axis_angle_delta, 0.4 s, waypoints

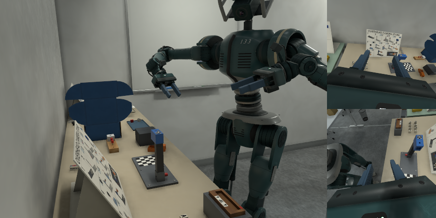R 340 -174 318, 0 77 -64, 100 1 1, 49. L 443 286 403, 81 -51 -30, -53 -85 0, 65. Base. Camera 1105 810 526, -57 -79 -22, -81 59 -3

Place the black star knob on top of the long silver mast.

right position: -0.1 0.0 0.0
left position: -0.1 0.0 0.0
base: -2.3 -6.4 4.5
